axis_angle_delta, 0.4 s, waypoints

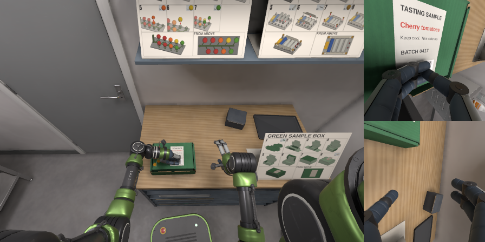R 413 -239 1076, 78 7 -62, 62 6 79, 89, tips 0 -54 145, 12 53 147, -12 53 147. L 437 -32 965, -7 -57 -82, -9 -81 57, 0, tips 0 1 143, 12 0 144, -12 0 145. Base. Head -8 55. Camera 104 -10 1830, 57 -8 -82, -14 -99 0

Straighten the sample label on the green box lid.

right position: -0.2 0.0 0.0; gripper: 9.0; thumb: 0.0 0.1 0.0; index: 0.0 0.0 0.0; middle: 0.0 0.0 0.0
left position: -0.2 0.0 -1.1; rotation: 1.00 0.00 0.06 0.1; thumb: 0.0 -1.4 -0.7; index: 0.0 0.7 -0.3; middle: 0.0 0.8 -0.4
base: 0.0 0.0 0.0
